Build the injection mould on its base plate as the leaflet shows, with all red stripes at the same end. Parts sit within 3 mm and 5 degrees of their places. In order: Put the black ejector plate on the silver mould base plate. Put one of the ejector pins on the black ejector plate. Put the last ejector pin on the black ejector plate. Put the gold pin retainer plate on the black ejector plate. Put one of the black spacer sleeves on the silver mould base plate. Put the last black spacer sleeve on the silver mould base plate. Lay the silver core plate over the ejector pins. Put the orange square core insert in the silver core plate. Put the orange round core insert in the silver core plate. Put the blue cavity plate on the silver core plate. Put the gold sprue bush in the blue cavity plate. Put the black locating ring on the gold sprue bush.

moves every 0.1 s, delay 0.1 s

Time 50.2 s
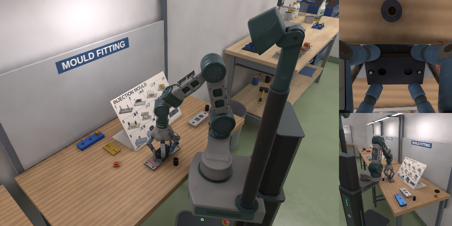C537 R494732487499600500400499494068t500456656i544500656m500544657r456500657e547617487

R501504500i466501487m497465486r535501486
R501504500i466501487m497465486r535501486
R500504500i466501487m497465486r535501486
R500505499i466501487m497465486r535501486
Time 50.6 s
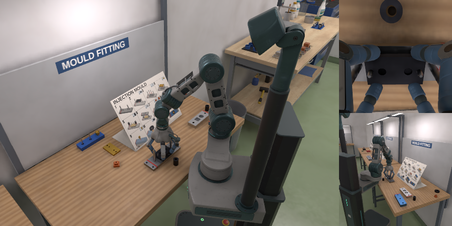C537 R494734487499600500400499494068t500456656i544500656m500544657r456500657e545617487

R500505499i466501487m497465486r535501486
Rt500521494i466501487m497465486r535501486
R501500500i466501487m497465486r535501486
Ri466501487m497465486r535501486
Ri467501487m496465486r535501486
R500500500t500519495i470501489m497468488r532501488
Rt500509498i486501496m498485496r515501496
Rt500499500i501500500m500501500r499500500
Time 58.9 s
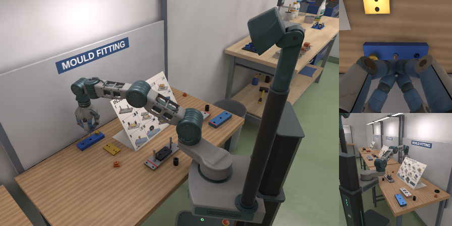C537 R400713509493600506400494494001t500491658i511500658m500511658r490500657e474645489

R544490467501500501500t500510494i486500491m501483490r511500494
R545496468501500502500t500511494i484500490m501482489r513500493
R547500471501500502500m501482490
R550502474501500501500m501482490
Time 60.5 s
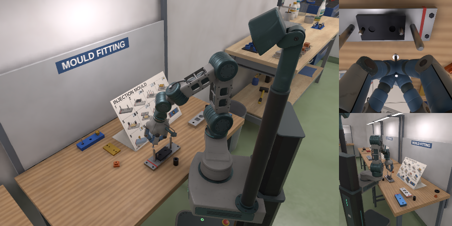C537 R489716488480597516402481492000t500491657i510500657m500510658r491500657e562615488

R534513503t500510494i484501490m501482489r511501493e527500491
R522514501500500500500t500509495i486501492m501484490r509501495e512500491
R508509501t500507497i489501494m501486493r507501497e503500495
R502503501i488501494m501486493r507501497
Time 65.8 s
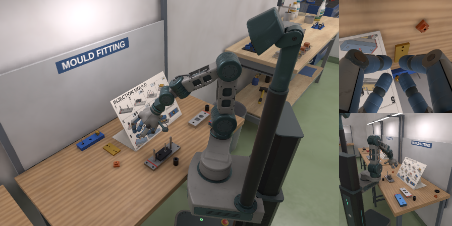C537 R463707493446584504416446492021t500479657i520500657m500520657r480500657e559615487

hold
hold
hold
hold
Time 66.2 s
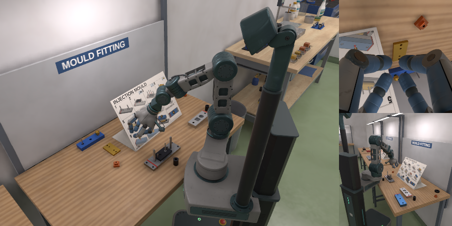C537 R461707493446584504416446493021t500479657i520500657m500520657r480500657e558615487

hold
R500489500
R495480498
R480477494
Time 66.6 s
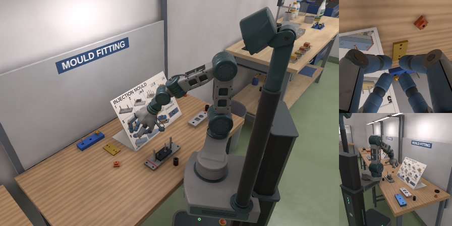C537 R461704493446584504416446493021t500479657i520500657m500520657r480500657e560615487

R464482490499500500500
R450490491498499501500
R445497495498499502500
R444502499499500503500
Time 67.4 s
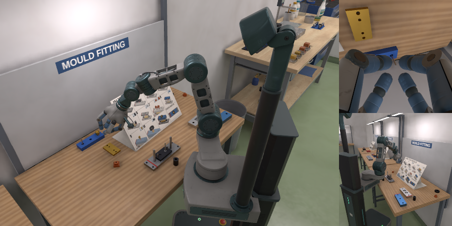C537 R420700492442581502419442493021t500479657i521500657m500520657r480500657e522620489

R448512521506502503500e455520502
R453516522507502503500
R460518521506502503500
R472519516505502503500
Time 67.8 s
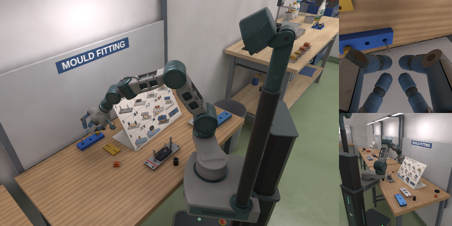C537 R398706501439579509421440490021t500479657i521500657m500520657r480500657e503628490

R484519510
R494511505
hold
hold
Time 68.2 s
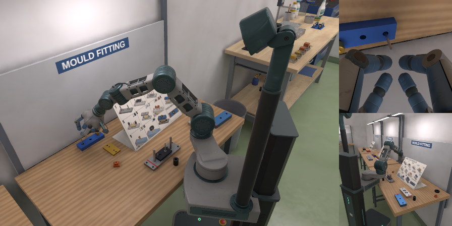C537 R392712504438577512422439489021t500479657i521500657m500520657r480500657e498631490

hold
R495503501500500493500
R490506503498500485500
R483511503497500477500
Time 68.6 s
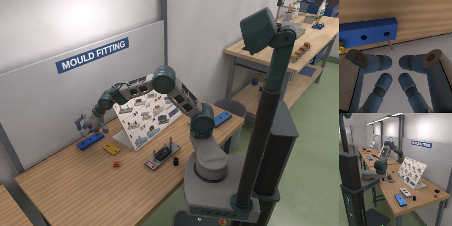C537 R391713505444582512418445489021t500479657i521500657m500520657r480500657e492633490

R482513504496501472500
R485514502496501472500
R489515502497500474500
R493515501497500478500
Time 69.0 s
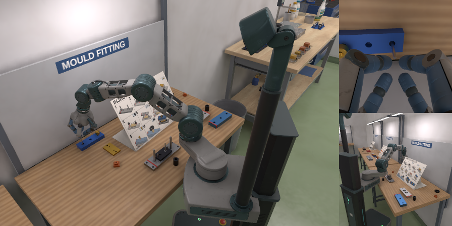C537 R385719506479598507402480492021t500479657i521500657m500520657r480500657e466647488

R496519499498501488500e468535493
R499521498r501500500
R502515501t500503499i495500498m500495498r506500498
R500508500t500504500i496500500m500496500r505500500
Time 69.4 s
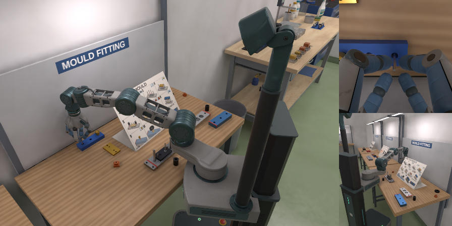C537 R385726506495600505400495493021t500480657i520500657m500520657r480500657e458657487

R499504499
Rt500503501i497500501m500497501r503500501
R500499501500500500500t500504501i496500501m500496501r504500501
Rt500505500i496500500m500496500r505500500
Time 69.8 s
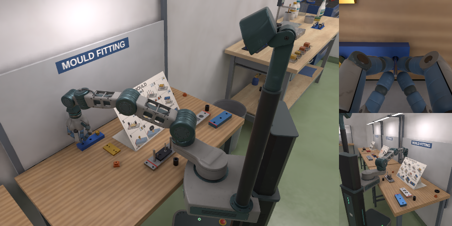C537 R385728506494600505400495493012t500484657i516500657m500515657r485500658e458657487

Rt500506500i495500500m500495500r506500500
Rt500506500i495500500m500495500r506500500
Rt500506500i495500500m500495500r506500500
Rt500503498i496500497m500496497r505500497
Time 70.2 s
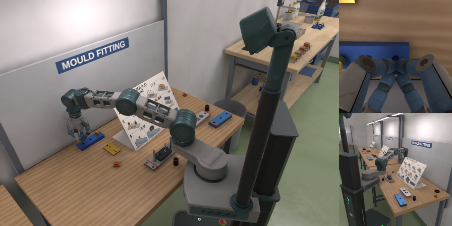C537 R384728506494600505400495493003t500490659i512500658m500512658r490500659e458657487

R500501500t500506495i490500493m500490493r511500493
Rt500510493i485500490m500484490r516500489
Ri484500491
hold
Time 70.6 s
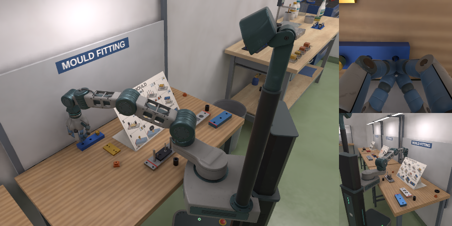C537 R384728506494600505400495493001t500491657i511500657m500511657r491500657e458657487

hold
R500490500
R501479499
R507468497
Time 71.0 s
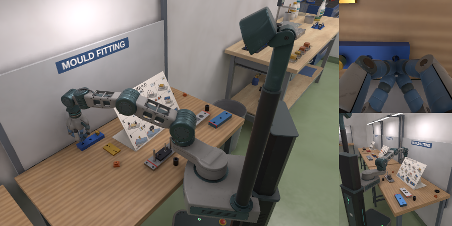C537 R384725506494600505400495493001t500491657i511500657m500511657r491500657e458656486

R516463495501500501500
R529465491
R540471487501500501500
R546480484501500501500e551465501
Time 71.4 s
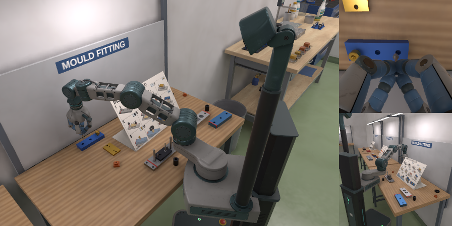C537 R393711503493600506401493493001t500491657i511500657m500510657r491500657e472640486

R549488483501500501500
R551493484501500501500
R552496484501500501500
R552498485501500501500
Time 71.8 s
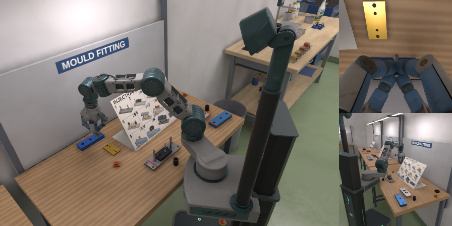C537 R415706496489599509401490492001t500491657i511500657m500510657r491500657e495627485

R552499486501500502500
R552499487501500502500
R552499487501500501500
R552499488501500501500
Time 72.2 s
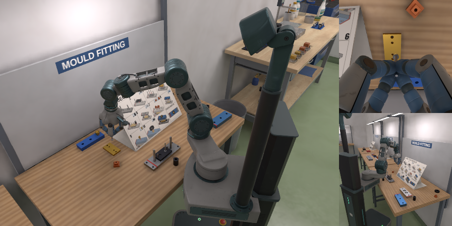C537 R437705490485598511401486492001t500491657i511500657m500510657r491500657e518619485

R552499489502500501500
R553499491502500501500
R552500491501500501500
R552502492501501501500
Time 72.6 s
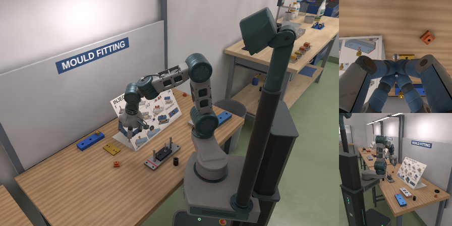C537 R460705486482597514402483491001t500491657i511500657m500510657r491500657e541615487

R553504492501501501500e548499507
R552508493501500501500
R550513493t500508495i484501491m501485491
R539523495500500500500i484501491m501485491
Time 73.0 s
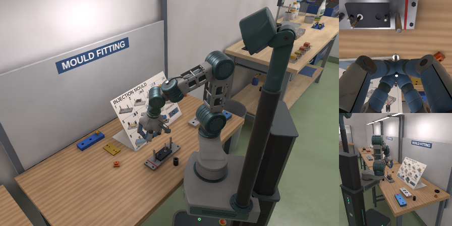C537 R483707483479596517402480491001t500491657i511500657m500510657r491500657e561616492

R529531496500500500500i484501491m501485491r514501491e513499496
R517530497i485501492m501485492r514501492e500497486
R506523498i485501492m501485492r514501492e492498485
R500513500i484501491m501485492r514501492e493500491
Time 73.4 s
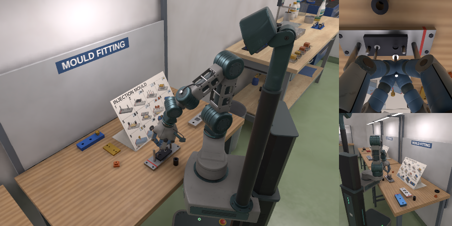C537 R494719482478596517402480491001t500491657i511500657m500510657r491500657e562615488

Ri484501491m502485491r514501492
R500500500500500500500i484501491m502485491r514501492
Ri484501491m502485491r514501492
Ri485501491m502485491r514501492
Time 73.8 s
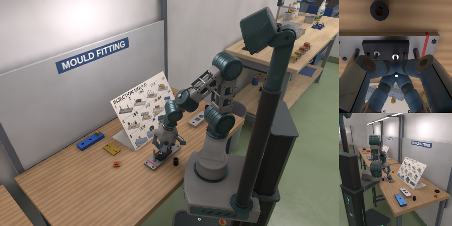C537 R493722482479596517402480492001t500491657i511500657m500510657r491500657e561615487

Ri485501491m502485491r514501492
R499500500498500499500i484501491m502485491r514501492
R498501500497500499500t500508496i485501491m502485491r514501492
R498502501i485501491m502485491r514501492
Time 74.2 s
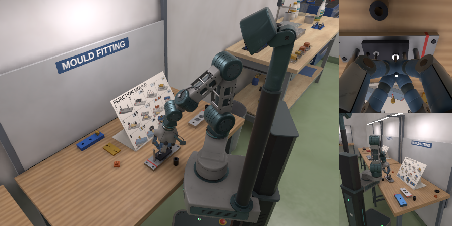C537 R493722482480597515402481492001t500491657i511500657m500510657r491500657e561615487

R500504500i485501491m502485491r514501492
R500505500i485501491m502485492r514501492e498501494
R500505500i484501491m502485492r514501492e498501493
R499503501497500497500i484501492m502485492r514501492e494501496
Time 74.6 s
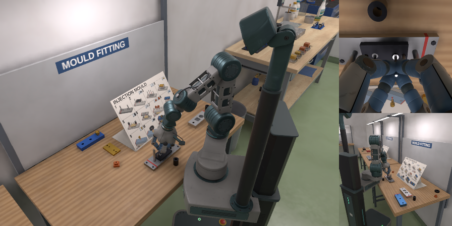C537 R493724482480597515402481492001t500490657i511500657m500510657r491500657e560615485

R496501503494499493500i484501491m502485491r514501492
R494500505492500491500i484501491m502485491r514501492
R494500505492500491500i484501491m502485491r514501492
R496501504494500494500i484501491m502485491r514501492
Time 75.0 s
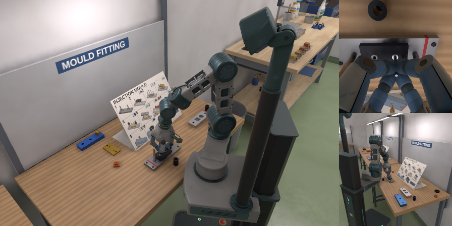C537 R491724483490599506401490493001t500490657i511500657m500510657r491500657e554616486

R498502502497500497500i484501491m502485491r514501492
Ri484501491m502485491r514501492
Ri484501491m502485492r514501492
Ri484501490m502485491r514501492
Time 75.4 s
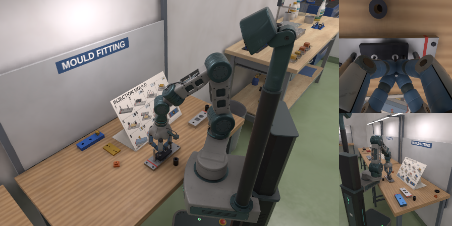C537 R491724484494600502400494493001t500490657i511500657m500510657r491500657e552616486

Rt501508496i484501490m502485491r514501492
Rt501508496i484501491m502485491r514501492
Rt500504498i492500496m501492496r507500496
Rt500501500i500500501m500500501r501500500
Rt500498500i502500500m500502500r498500500
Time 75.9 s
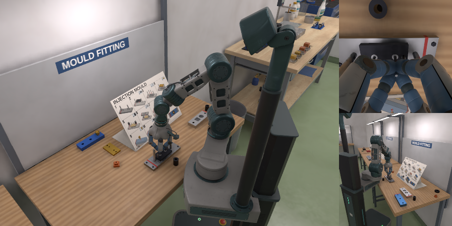C537 R491724484494600502400494493001t500490657i511500657m500510657r491500657e552616486

Rt500496500i504500500m500504500r496500500
Rt500493500i506500499m500506499r492500499
Rt500494500i506500500m500506500
Ri503500500m500504500r495500500
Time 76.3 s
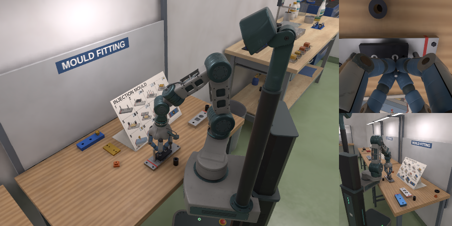C537 R491725484494600502400494493012t500484657i516500657m500516657r485500657e552616486

hold
hold
hold
R500493500
R500482500
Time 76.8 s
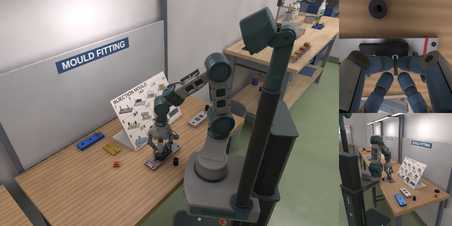C537 R491724484494600502400494493017t500482657i518500657m500518657r482500657e553616486

R494471500500500499500t500487500i512500500m500512500r488500500
R483463499500500498500t500476500i524500500m500524500r476500500
R466468498500500497500t500473500i528500500m500528500r472500500
R450482497501500496500t500482500
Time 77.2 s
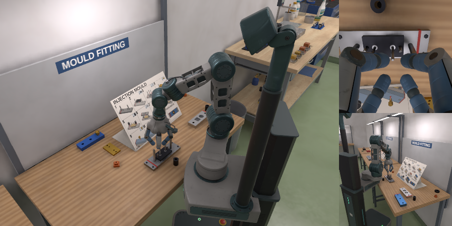C537 R486711483495600502400495493050t500464657i534500658m500534658r466500658e552615487

R440496497501499495500
R437504497501499496500
R438509499500500498500
R439511502500500499500e440519498
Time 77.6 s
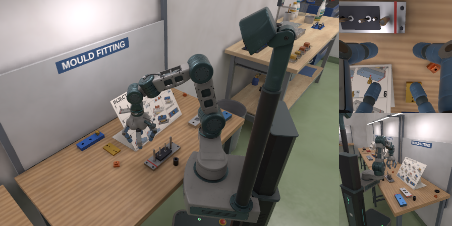C537 R461709482502600502400502493078t500452657i548500658m500548658r452500657e524620486

R439513505e443522498
R440514509501499501500e446525499
R443515514e450525501
R447517519e453524503
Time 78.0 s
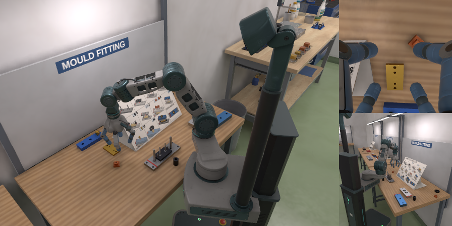C537 R435715485503600502400504492078t500452657i548500658m500549658r452500657e499630486

R457518520
R472518516
R486514511
R494507505
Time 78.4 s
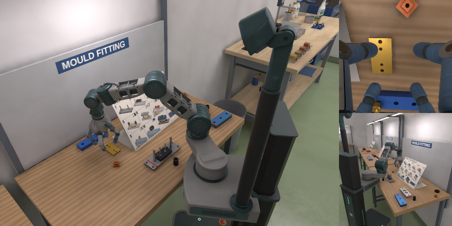C537 R420722492503600502400504492078t500452657i548500658m500549658r452500657e486638488

R498502501
hold
hold
R500509501
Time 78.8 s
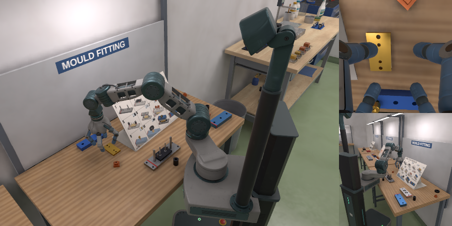C537 R419723493502600503400503492078t500452657i548500658m500549658r452500657e486638488

R500519501
R500525500
R501527500500500501500
R501521500
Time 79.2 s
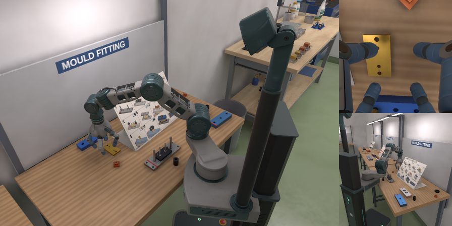C537 R419731493502600503400503492078t500452657i548500658m500549658r452500657e484641488

R501512500
R500505500
hold
hold
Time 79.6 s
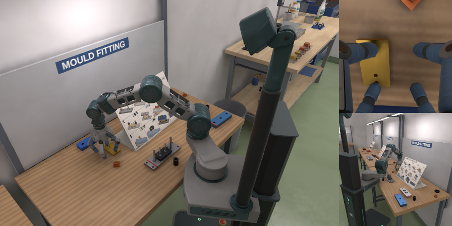C537 R419736493502600503400502492078t500452657i548500658m500549658r452500657e484642488

hold
R500501500
R500503500
R500505500
R500506500
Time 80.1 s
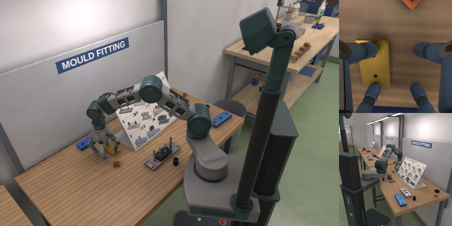C537 R419737493501600503400502492078t500452657i548500658m500549658r452500657e483642488

R500506500
R500500500
hold
hold
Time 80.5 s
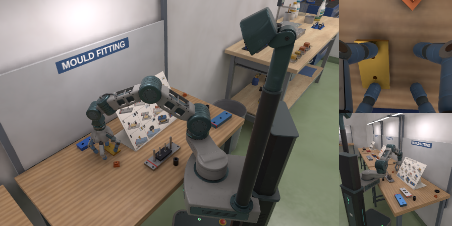C537 R419738493502600503400502492078t500452657i548500658m500549658r451500657e483642488

hold
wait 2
R500502500
R499504500
R497504499t500499501
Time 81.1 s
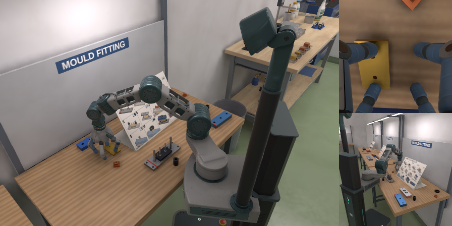C537 R419738493502600503400502492078t500452657i548500658m500549658r451500657e483642488

R495504498
R491503497t500500501
R487504495
R486504495t500503500
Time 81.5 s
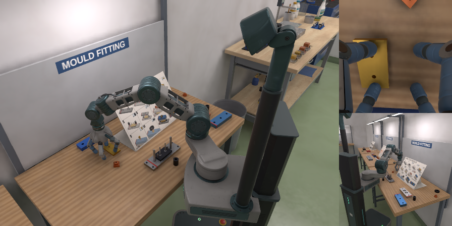C537 R417738493503600503400503492081t500448658i548500658m500549658r452500657e480644487

R487504495t500503499i498500499m500498499r501500500
R489504496t500507499i492500499m500492499r508500499
R491504498t500511498i486500497m500486497r514500498
R494503499
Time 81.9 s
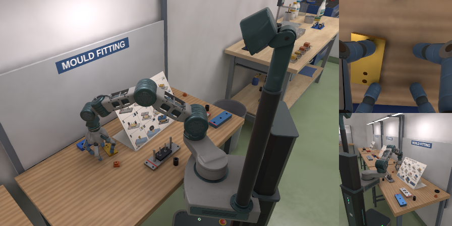C537 R412738491503600503400503492077t500448657i544500657m500544657r455500657e477646486

R496502499t500504500i498500500m500498500r502500500
R498496499t500498501i512500502m500511502r489500502
R498491499t500497501
R500491500
